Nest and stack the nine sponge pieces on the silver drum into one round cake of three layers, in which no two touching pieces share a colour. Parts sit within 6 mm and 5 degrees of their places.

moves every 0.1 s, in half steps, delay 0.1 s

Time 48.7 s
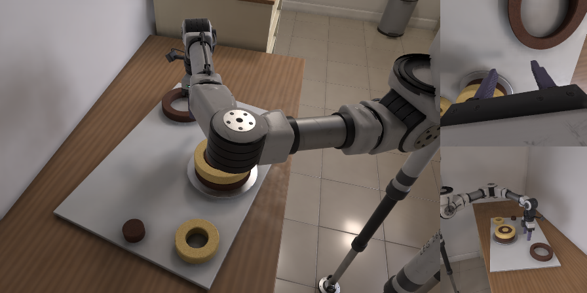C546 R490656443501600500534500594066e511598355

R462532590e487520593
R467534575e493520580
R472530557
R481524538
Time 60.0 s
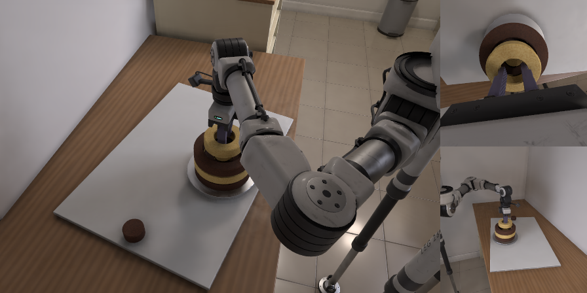C546 R509646400500600500534500594029e535593314

R499508498
R499516498
R499518498
R500518500
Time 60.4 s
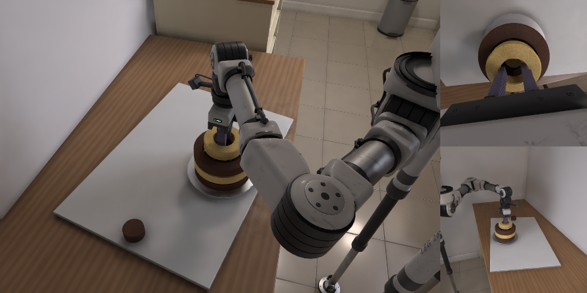C546 R509648400500600500534500594029e535595314

R500524500
R500528500
R500526500
R500520500
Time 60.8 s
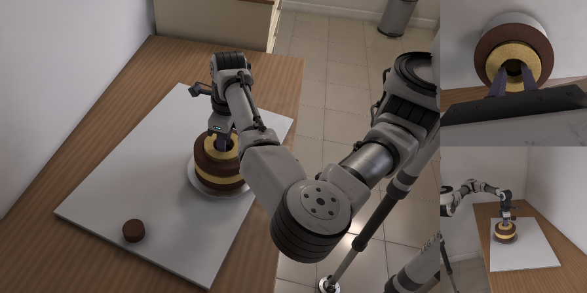C546 R509654400500600500534500594029e535598313

R500512500
R500506500
Re502492499
hold
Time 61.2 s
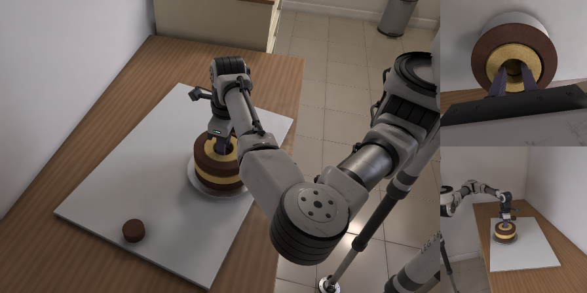C546 R509655400500600500534500594029e535599313

hold
R500500500500500500490
hold
hold
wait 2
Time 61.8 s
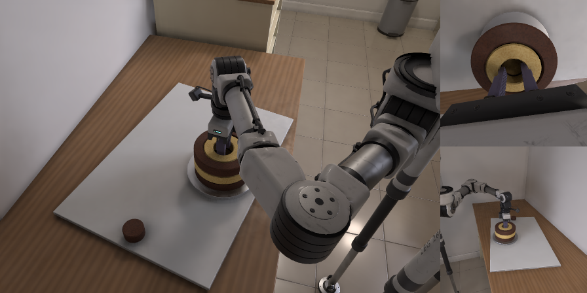C546 R509655400500600500534500594027e535597313

hold
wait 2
R500486500
R497470499500500500503
R489456490
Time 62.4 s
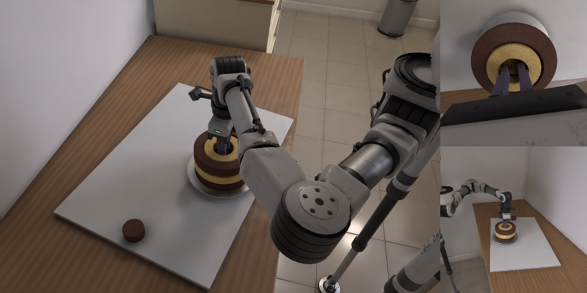C546 R509654400500600500534500594019e535597313

R476454477500500500540
R454464456500500500540
R434480435500500500532
R422498424e526504477
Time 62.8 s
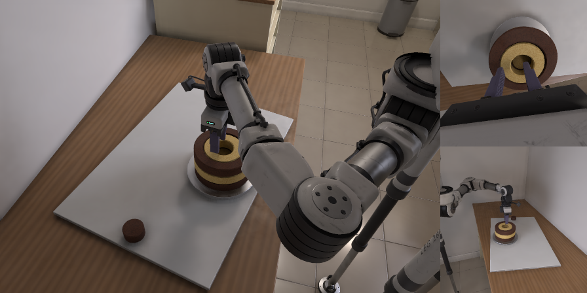C546 R502645393499600500534500594052e539595310

R420510421e520506483
R418518422e515512486
R417526424e506518494
R418532426e501520497
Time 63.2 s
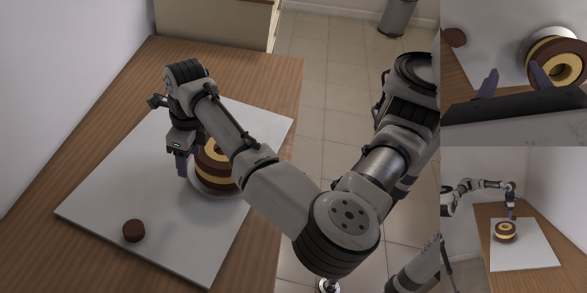C546 R487647379500600501534500594062e542596307

R421538427e493522504
R425546429e492522505
R431552435e490526506
R442550445e486526508
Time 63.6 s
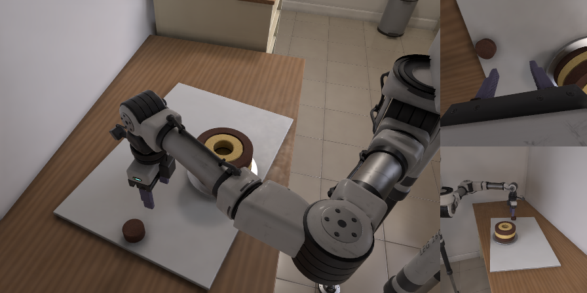C546 R470655363500600501534499594062e541601308

R454550456e486524508
R468540471
R480526484
R491510494
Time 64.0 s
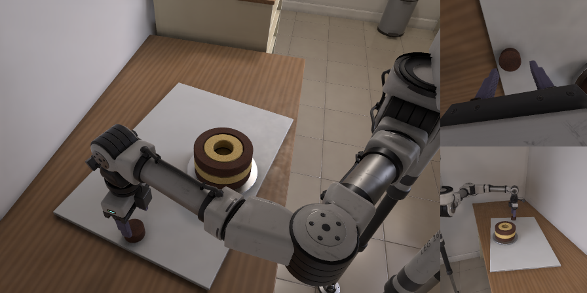C546 R460665353500600500534500594062e539606309

R497504499
hold
hold
hold
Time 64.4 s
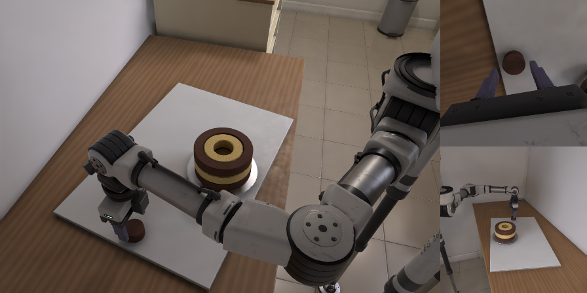C546 R459666352499600500534500594062e539607310

hold
R500508500
R500514500
R500516500
R500514500
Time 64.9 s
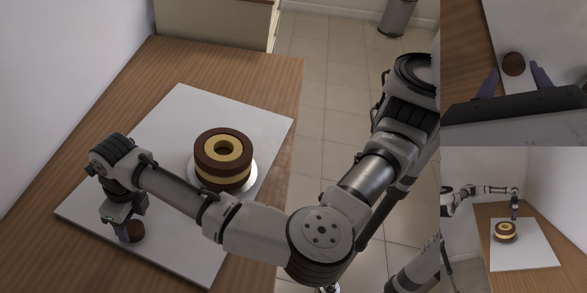C546 R459668352499600500534500594062e539607310

R500510500
R498506501
hold
hold
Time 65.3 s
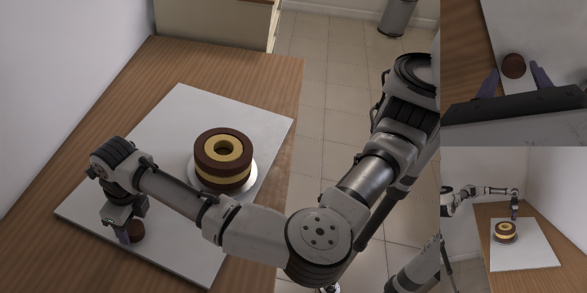C546 R458670352499600500534500594062e539609310

R500500500500500500484
hold
hold
hold
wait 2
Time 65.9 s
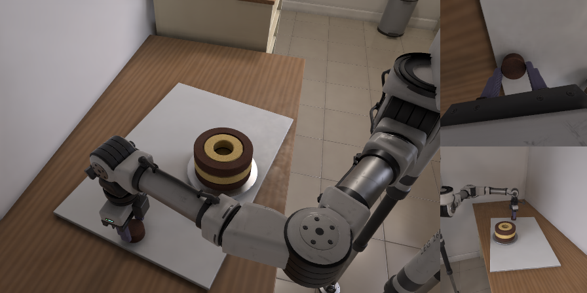C546 R458670352500600500534500594048e539609310

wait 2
R500494500500500500494
R503482501
R511462510
R523442521
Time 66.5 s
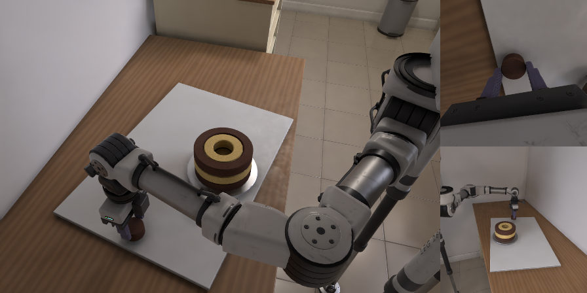C546 R459667353499600500534500594048e539608310

R541430538
R557430554e510456494
R567436562e512456493
R572442566e508466497
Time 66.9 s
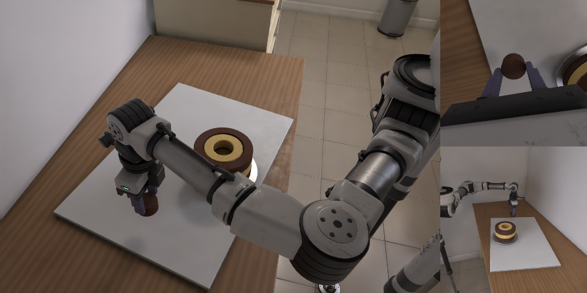C546 R468653362499600500534501594047e541601308

R575448571e504472500
R577458574e499476503
R578462576e494474509
R579470578e488478515
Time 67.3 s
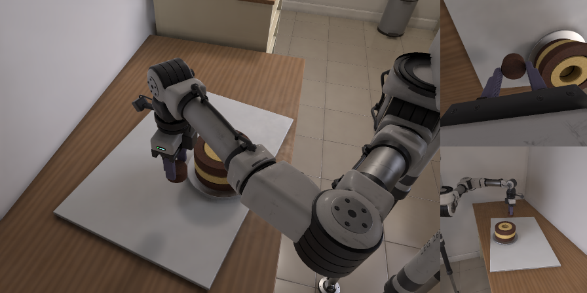C546 R484642377499600500534501594047e542594308

R580482579e483484518
R579492578e479486520
R571506569e478492521
R558516555e478498521
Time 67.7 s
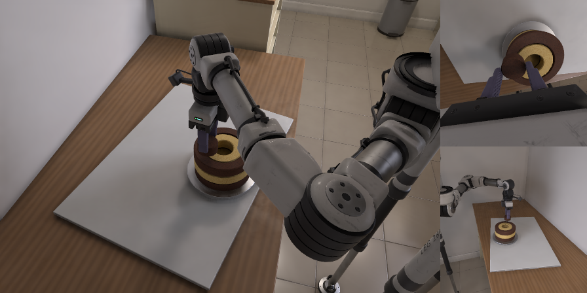C546 R501639393499600500534501594047e539590311

R541518538
R524516523
hold
R502504503
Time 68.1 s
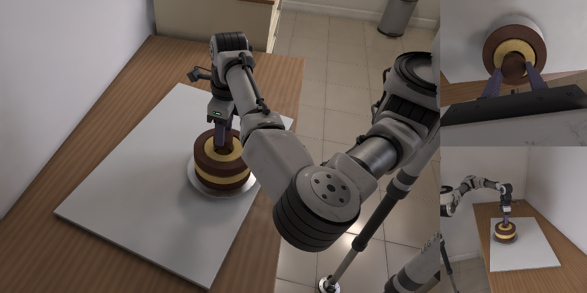C546 R509643400499600500534500594047e536590314

R500500500
hold
R500500500
R500508500
R499516498
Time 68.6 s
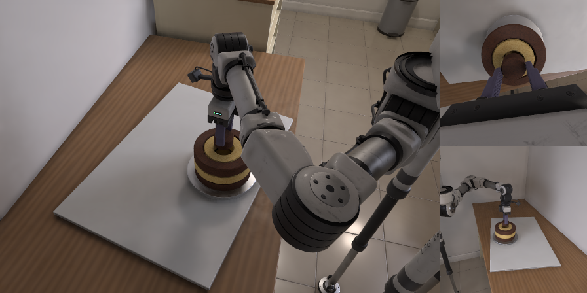C546 R509643401499600500534500594047e535591314

R499518498
R500516500
R500520500
R500524500
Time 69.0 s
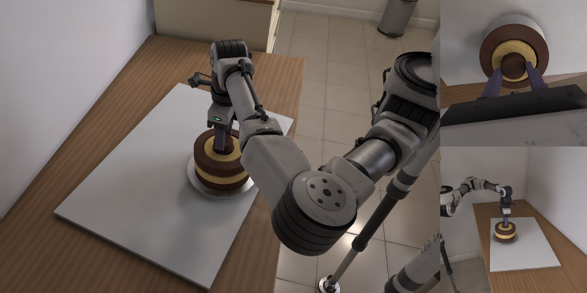C546 R509647400499600500534500594047e535592314

R500520500
R500516500
R502512499
R502506499500500500514
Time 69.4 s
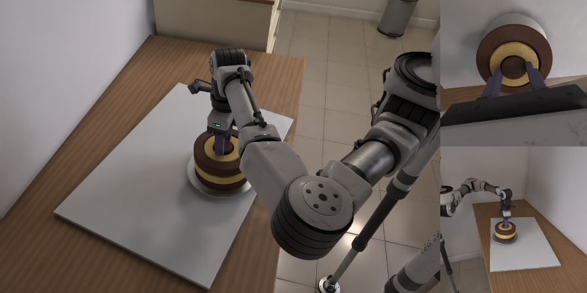C546 R509651400500600500534500594047e535595314

R500502500500500500506
hold
hold
hold
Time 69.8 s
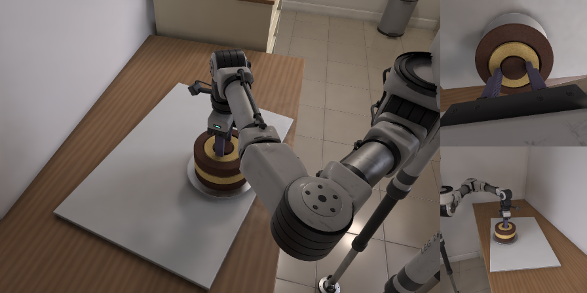C546 R509651400500600500534500594051e535595314

hold
hold
hold
R500486500
R500468500500500500540
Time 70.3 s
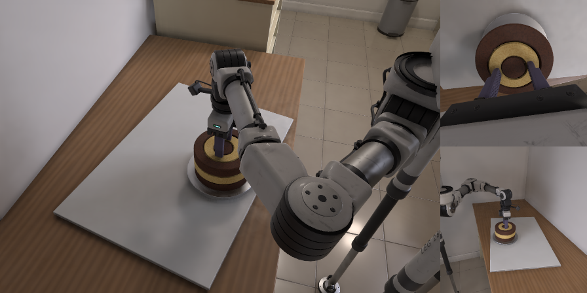C546 R509651400500600500534500594053e535595314

R506442499500500500540e506466501
R515420498500500500540e512454500
R531410493500498500540e518452496
R543412490499498498540e524458490
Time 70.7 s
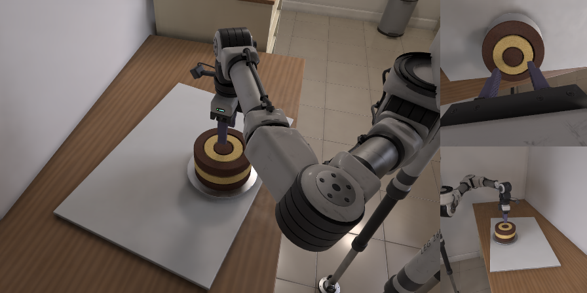C546 R511637400499600500534500594058e536589314

R548426486499500498540e528464487
R548446486500502500530e526476486
R538466488
R525482491
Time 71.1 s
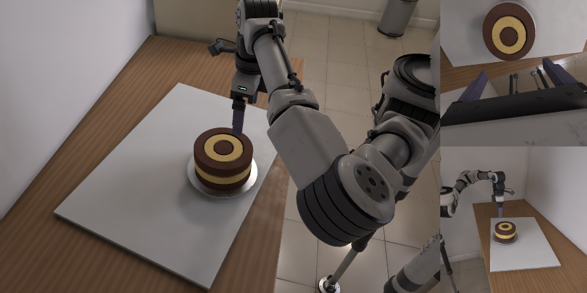C546 R521623397499600500534500594110e542582311

R511492495
hold
hold
hold
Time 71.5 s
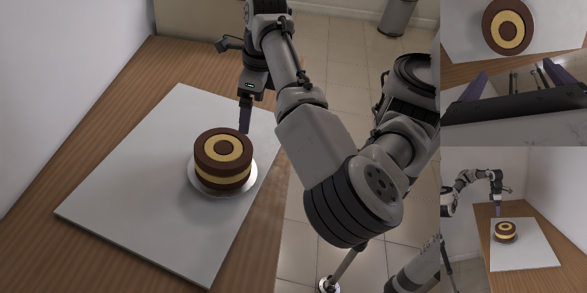C546 R523621396499600500534500594110e544581310

hold
hold
hold
hold
